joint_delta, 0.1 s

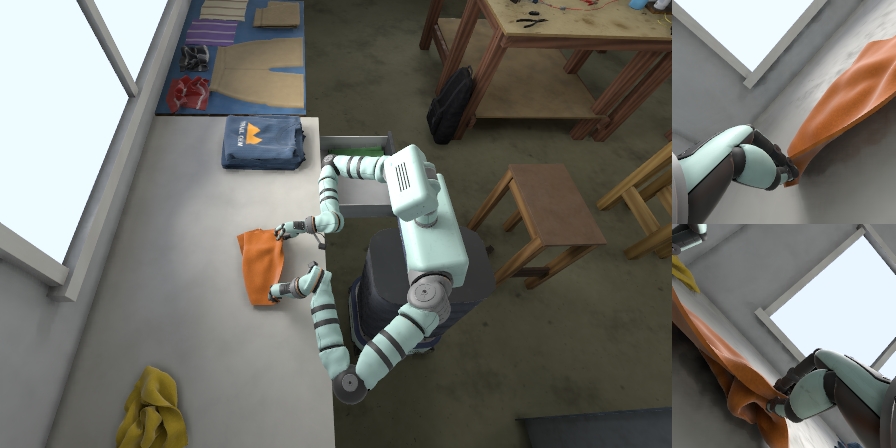R joints 64 47 -62 130 24 -112 119, 554 -91 855, 64 1 -77, 77 0 64, 3, tips 13 28 105, 19 41 105, 4 44 107. L joints 80 61 -63 126 66 -102 116, 556 133 852, 21 0 -98, -98 -1 -21, 0, tips 10 -38 103, 17 -34 102, 2 -41 107. Torso joints 132. Base. Camera 456 526 1932, -9 -53 -85, -100 7 6

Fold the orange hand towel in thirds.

R515499532516576465488497t505538479i496476486m501485491 L517508508509532484505501t507468480i496518488m503516491
